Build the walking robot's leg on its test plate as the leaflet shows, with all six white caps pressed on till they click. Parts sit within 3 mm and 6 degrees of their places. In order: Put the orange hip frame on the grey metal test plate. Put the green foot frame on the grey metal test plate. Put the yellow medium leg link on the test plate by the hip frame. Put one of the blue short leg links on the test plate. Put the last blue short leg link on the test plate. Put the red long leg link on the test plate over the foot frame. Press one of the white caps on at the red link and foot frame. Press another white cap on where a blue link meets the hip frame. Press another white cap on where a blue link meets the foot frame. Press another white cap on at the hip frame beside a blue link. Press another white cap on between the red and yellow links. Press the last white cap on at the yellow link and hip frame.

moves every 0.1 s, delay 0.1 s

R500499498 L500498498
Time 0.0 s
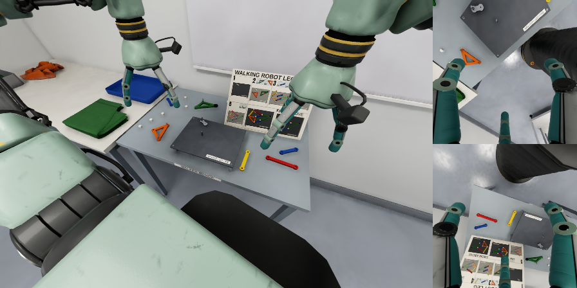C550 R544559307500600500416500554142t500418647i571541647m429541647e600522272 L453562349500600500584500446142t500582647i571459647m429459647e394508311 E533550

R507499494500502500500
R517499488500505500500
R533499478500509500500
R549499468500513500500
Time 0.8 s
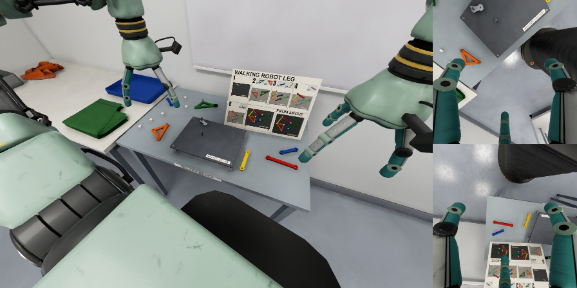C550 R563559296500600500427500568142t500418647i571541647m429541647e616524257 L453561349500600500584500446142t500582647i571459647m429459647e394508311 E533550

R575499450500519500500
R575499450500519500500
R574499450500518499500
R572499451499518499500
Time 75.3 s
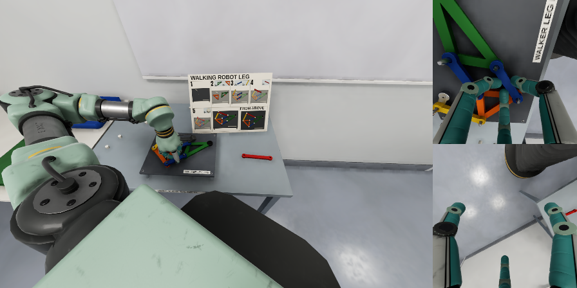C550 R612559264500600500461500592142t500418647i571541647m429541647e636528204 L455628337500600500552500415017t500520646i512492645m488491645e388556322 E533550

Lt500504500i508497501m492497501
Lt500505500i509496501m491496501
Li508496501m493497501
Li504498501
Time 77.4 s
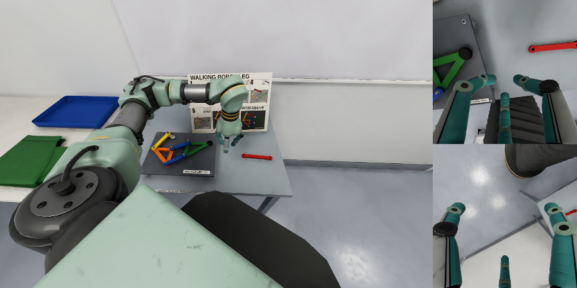C550 R612559264500600500461500592142t500418647i571541647m429541647e636528204 L514616345500600499592501539035t500525646i522487647m478487647e444564352 E533550

L576515508501442499500
L568526507501445499500e568523488
L556536505500450500500e555519487
L538538504501459500500e537518488
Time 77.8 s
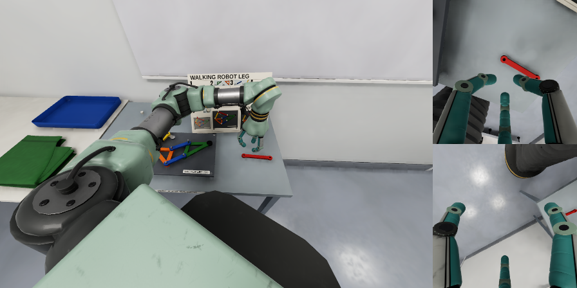C550 R612559264500600500461500592142t500418647i571541647m429541647e635528204 L538620348500600500551501586035t500525646i522487647m478487647e468570351 E533550

L521536502501468499500e521514492
L508524501501480499500e509511495
hold
hold
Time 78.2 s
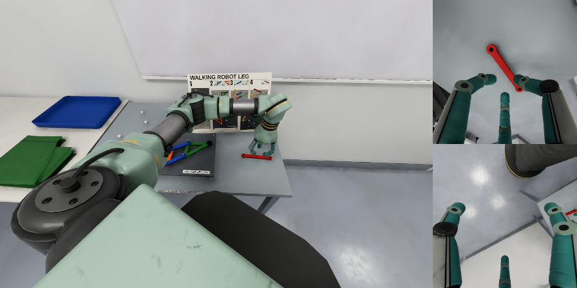C550 R612559264500600500461500592142t500418647i571541647m429541647e635528204 L548631349499600500515500599035t500525646i522487647m478487647e477575348 E533550

L499501500
hold
hold
hold
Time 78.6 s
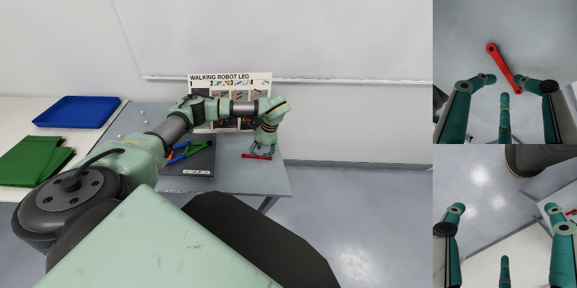C550 R612559264500600500461500592142t500418647i571541647m429541647e636528204 L548632349500600500511500599035t500525646i522487647m478487647e478576348 E533550

hold
L498498500
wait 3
L497504501500499500500
L496510501
L496516501
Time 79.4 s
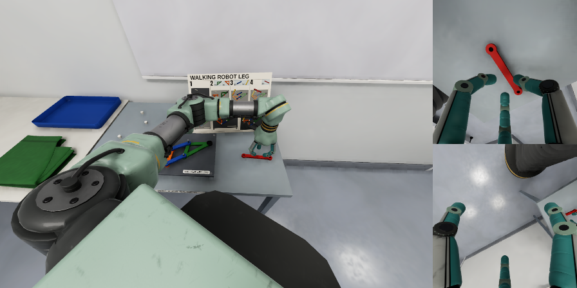C550 R612559264500600500461500592142t500418647i571541647m429541647e635528204 L548633349500600500511500599035t500525646i522487647m478487647e477576348 E533550

L498520500
L499520500
L499519499t500497500i498502499m503501499
L499514500t500498499i495503498m505503498
